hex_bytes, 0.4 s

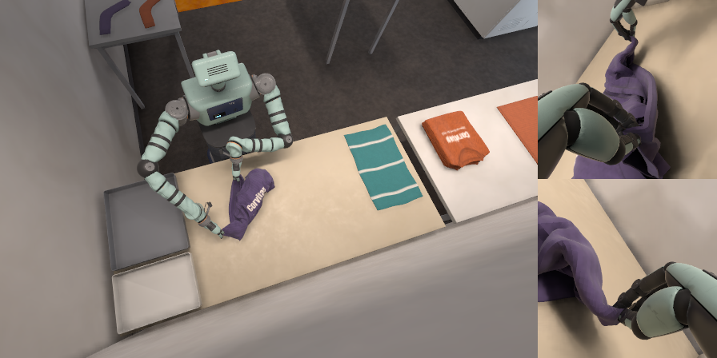R -218 1373 192, 19 96 -18, 71 -27 -65, 0, tips 10 43 100, 19 46 105, 3 44 103. L -141 1312 490, 0 100 -1, -9 1 100, 0, tips 12 -38 101, 18 -47 105, 3 -47 104. Base. Camera 1430, 2 94 34, 100 -3 0

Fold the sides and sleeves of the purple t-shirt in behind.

86C84B44B70480181DFFF8008008008008008008008008007E47FC64887B81A868FFF800800800800800800800800800800800800
